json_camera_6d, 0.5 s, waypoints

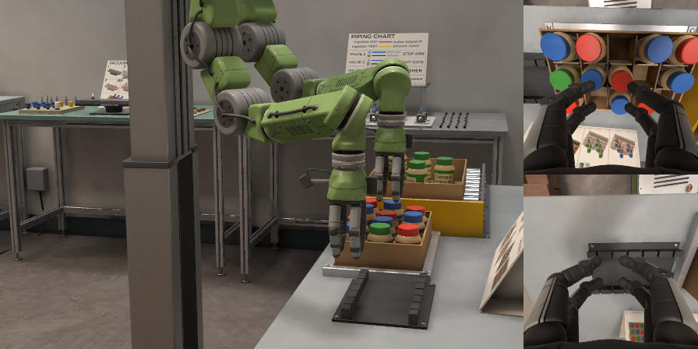R 159 135 1486, 2 98 18, 26 -18 95, 24, tips 19 -20 146, 18 20 146, -18 20 146, -18 -20 147. L 287 41 1808, 1 98 18, 27 -17 95, 44, tips 18 30 146, 18 -30 147, -18 -30 147, -18 30 147. Base. Camera 474, -1 -98 -19
{"right": {"position": [0.159, 0.135, 1.486], "rotation": [-0.966, -0.031, 0.257, 0.258, -0.180, 0.949], "gripper": 0.024, "thumb": [0.019, -0.020, 0.146], "index": [0.018, 0.020, 0.146], "middle": [-0.018, 0.020, 0.146], "ring": [-0.018, -0.020, 0.147]}, "left": {"position": [0.287, 0.041, 1.808], "rotation": [-0.963, -0.041, 0.268, 0.271, -0.175, 0.947], "gripper": 0.044, "thumb": [0.018, 0.030, 0.146], "index": [0.018, -0.030, 0.147], "middle": [-0.018, -0.030, 0.147], "ring": [-0.018, 0.030, 0.147]}, "base": [0.000, 0.000, 0.000]}

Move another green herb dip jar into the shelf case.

{"right": {"position": [0.159, 0.135, 1.485], "rotation": [-0.966, -0.031, 0.257, 0.258, -0.178, 0.950], "gripper": 0.024, "thumb": [0.019, -0.020, 0.146], "index": [0.018, 0.020, 0.146], "middle": [-0.018, 0.020, 0.146], "ring": [-0.018, -0.021, 0.146]}, "left": {"position": [0.356, -0.022, 1.987], "rotation": [-0.965, -0.036, 0.261, 0.263, -0.186, 0.947], "gripper": 0.045, "thumb": [0.019, 0.031, 0.146], "index": [0.018, -0.030, 0.147], "middle": [-0.018, -0.030, 0.146], "ring": [-0.018, 0.031, 0.147]}, "base": [0.000, 0.000, 0.000]}
